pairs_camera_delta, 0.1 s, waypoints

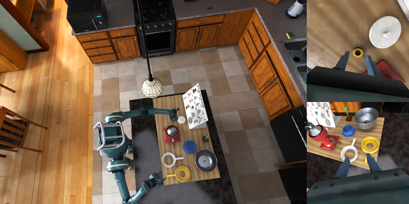R 81 640 1553, 64 -9 77, 55 75 -36, 49. L 219 189 1996, 6 40 91, 62 71 -35, 50. Base. Camera 2900, -7 -40 -91

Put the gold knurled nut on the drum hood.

R: position x=+0 y=+0 z=-1 | L: position x=+2 y=+10 z=+22 rotation rx=+0.1 ry=+0.3 rz=+0.0 | base forward=-1 left=+0 turn_left=+0.0
